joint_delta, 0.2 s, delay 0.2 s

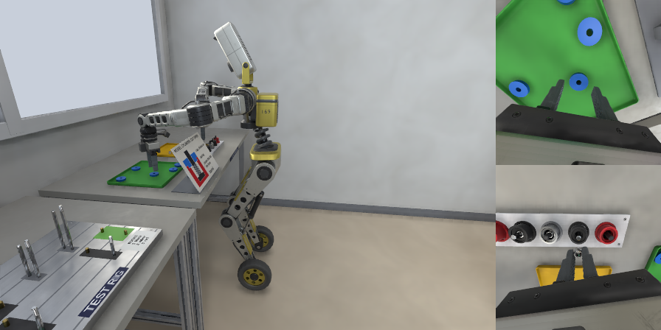R joints 97 11 -98 116 -87 81 -89, 296 22 96, 1 0 -100, -23 97 0, 14. L joints 83 74 -92 99 -93 82 -110, 415 400 50, 0 0 -100, -70 71 0, 52. Torso joints 380. Base. Camera -151 1414 449, 12 -93 -34, -99 -13 0

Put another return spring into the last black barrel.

R491493495528490492540497 L499500499500500499500500
